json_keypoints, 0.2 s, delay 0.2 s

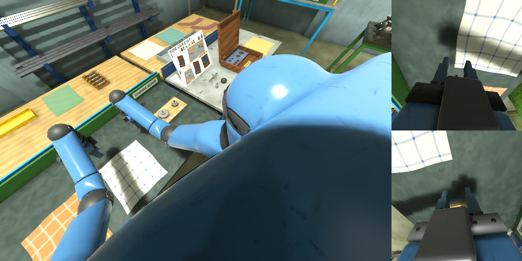R 640 -125 127, 0 1 -100, 100 0 0, 40. L 637 126 129, 0 -1 -100, -100 0 0, 40. Base. Camera 74 -46 805, 34 -37 -87, -74 -67 0
{"right": {"points": [640.1, -125.5, 246.9, 610.0, -124.9, 126.9, 670.2, -125.0, 126.9]}, "left": {"points": [636.3, 126.5, 248.5, 607.0, 125.8, 128.4, 666.7, 125.9, 128.7]}, "base": [0.0, 0.0, 0.000]}

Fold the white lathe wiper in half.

{"right": {"points": [640.0, -127.1, 246.4, 609.8, -126.5, 126.4, 670.1, -126.6, 126.4]}, "left": {"points": [637.0, 124.3, 248.3, 607.7, 123.8, 128.2, 667.4, 124.0, 128.5]}, "base": [-13.4, 64.8, 0.007]}
